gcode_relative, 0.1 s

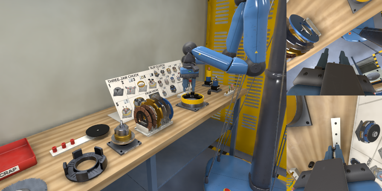R 454 -275 85, 0 0 -100, 95 -30 0, 12. L 340 228 218, 1 0 -100, -93 -36 -1, 38. Base. Camera 166 1216 533, 40 -86 -33, -91 -40 -7

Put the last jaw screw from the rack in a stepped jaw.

T1 G91 G1 X-7.5 Y13.4 Z18.8 A-0.2 B-0.1 C10.2 S0.4
